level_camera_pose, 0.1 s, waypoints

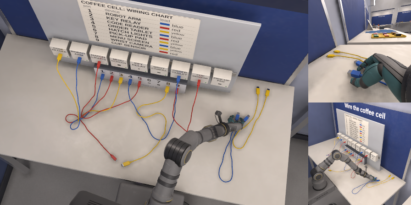R 394 1744 606, 24 64 73, 95 0 -32, 15, tips 13 20 105, 13 59 105, 5 36 62. Base. Camera 1755, 0 93 37, 100 0 0
R598936402524564573595500468015t500500500i500500500m500500500 B500500500

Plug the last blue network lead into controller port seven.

R599936402524564573595500468007t500505500i500494500 B501499500
